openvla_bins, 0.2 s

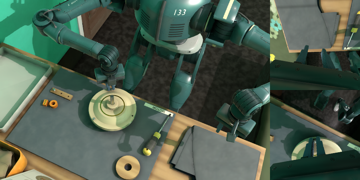R -102 -12 1242, -3 53 84, 97 -20 17, 10. L 311 149 1011, -4 55 84, -77 -55 32, 40. Base. Camera 1104, 4 -55 -83

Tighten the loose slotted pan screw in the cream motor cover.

129 128 128 126 147 158 0 128 128 128 128 128 128 93 128 128 128
